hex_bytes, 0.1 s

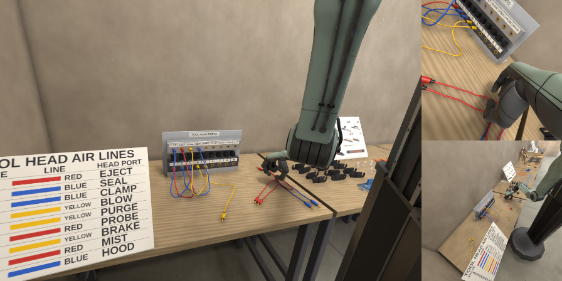R 323 442 797, 0 100 0, -63 0 78, 9, tips 22 36 129, 23 76 131, 8 53 90, -14 48 80. Base. Camera 491, 2 32 95, 100 -6 0

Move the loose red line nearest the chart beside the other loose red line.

8048448217FD80A71AEBF800800800800800800800800800800800800800800800
